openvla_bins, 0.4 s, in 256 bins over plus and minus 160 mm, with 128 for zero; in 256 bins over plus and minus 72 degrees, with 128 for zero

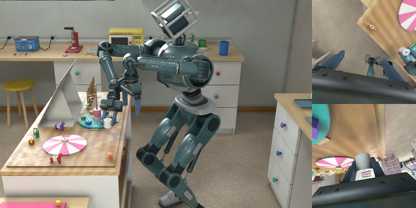R -245 95 1895, -15 91 -39, 98 8 -19, 40. L -108 16 1636, 0 93 38, -51 -33 80, 110. Base. Camera 887, 0 -93 -38

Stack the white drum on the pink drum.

111 55 136 128 127 128 71 128 128 128 128 128 128 255 128 128 128
